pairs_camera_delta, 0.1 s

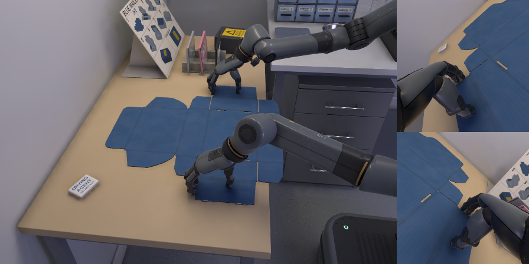R 100 -154 1271, 5 78 63, -99 -4 14, 74, tips 17 2 124, 28 92 125, 6 93 124, -17 92 121. L 35 135 916, 6 78 62, 99 4 -14, 74, tips 17 -2 123, 28 -92 125, 6 -93 124, -17 -91 121. Base. Camera 699, -3 -78 -63

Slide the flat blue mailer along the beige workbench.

R: position x=+33 y=+5 z=-2 rotation rx=-0.1 ry=+0.5 rz=-0.7 grip=-2 thumb thumb_x=+0 thumb_y=+0 thumb_z=+0 index index_x=+0 index_y=-1 index_z=+0 middle middle_x=+0 middle_y=-2 middle_z=+0 ring ring_x=+0 ring_y=+1 ring_z=+0 | L: position x=+33 y=+5 z=-2 rotation rx=+0.0 ry=+0.6 rz=-0.7 grip=-2 thumb thumb_x=+0 thumb_y=+0 thumb_z=+0 index index_x=+0 index_y=+1 index_z=+0 middle middle_x=+0 middle_y=+3 middle_z=+0 ring ring_x=+0 ring_y=+0 ring_z=+0 | base forward=+0 left=+0 turn_left=+0.0
